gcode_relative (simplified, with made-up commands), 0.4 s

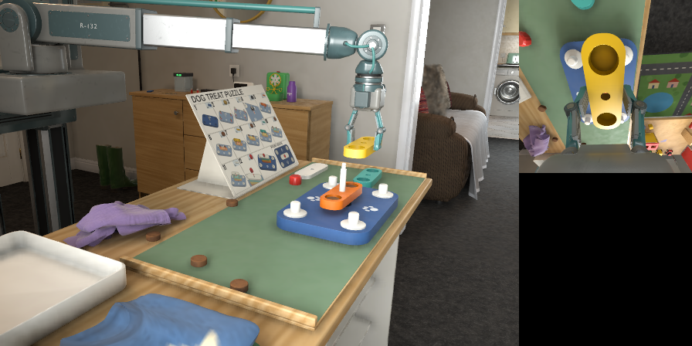R 876 231 168, 0 1 -100, 100 -7 0, 53. Camera 1121 -847 389, -42 87 -27, 90 44 1

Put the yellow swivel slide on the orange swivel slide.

G91 G1 X-16.2 Y-60.6 Z-5.0 A-0.2 B-0.4 C0.4 S43.7
